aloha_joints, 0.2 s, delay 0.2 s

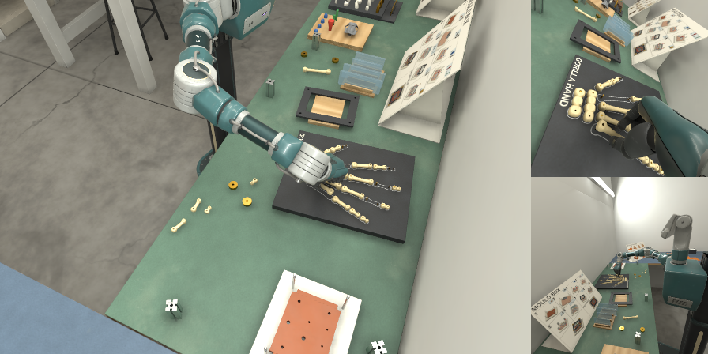R joints 93 53 -106 59 136 -77 -88, 588 -312 53, -2 0 -100, 6 100 -1, 0, tips 16 37 125, 16 57 126, 6 45 62, -10 43 55, -22 42 51. Torso joints 657. Base. Camera 845 -867 877, -38 47 -80, 79 62 -1
[1.629, 0.918, -1.843, 1.034, 2.367, -1.349, -1.543, 0.00, 0.016, 0.037, 0.125, 0.016, 0.057, 0.126, 0.006, 0.045, 0.062, -0.010, 0.043, 0.055, -0.022, 0.042, 0.051, 0.657, 0.000, 0.000, 0.000]

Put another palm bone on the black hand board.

[1.620, 0.914, -1.839, 1.024, 2.367, -1.361, -1.565, 0.00, 0.017, 0.052, 0.120, 0.019, 0.041, 0.121, 0.006, 0.045, 0.062, -0.011, 0.044, 0.055, -0.021, 0.041, 0.051, 0.657, 0.000, 0.000, 0.000]
